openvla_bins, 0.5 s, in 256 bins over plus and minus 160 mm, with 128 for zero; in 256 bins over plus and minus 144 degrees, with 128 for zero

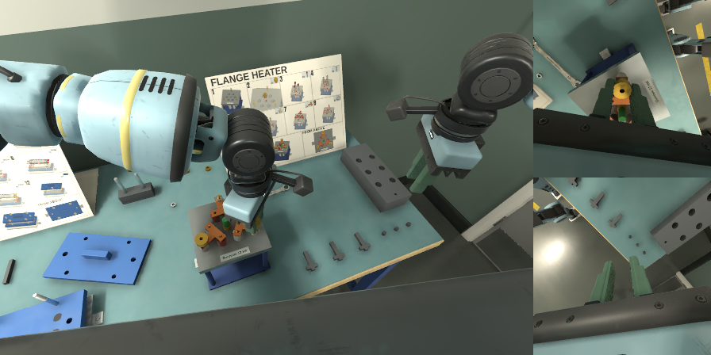R 279 4 465, 1 64 77, 17 -76 63, 23. L -24 86 500, 1 64 76, -40 70 -59, 23. Base. Head -7 50. Camera 613, 0 -64 -77

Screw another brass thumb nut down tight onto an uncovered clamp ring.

128 128 128 128 128 128 53 128 128 128 128 163 169 0 128 128 128 128 128
